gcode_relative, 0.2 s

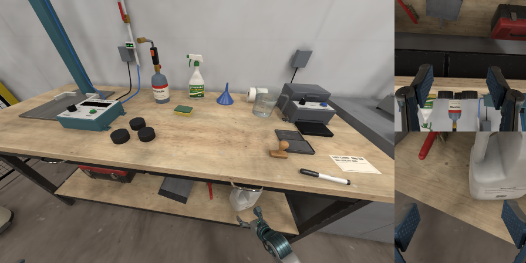R 699 -240 464, 70 29 -65, 38 -92 0, 96. L 401 337 903, 67 0 -74, 1 100 1, 66. Base. Camera 403 8 1287, 77 6 -63, 8 -100 0

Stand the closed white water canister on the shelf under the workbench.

M2
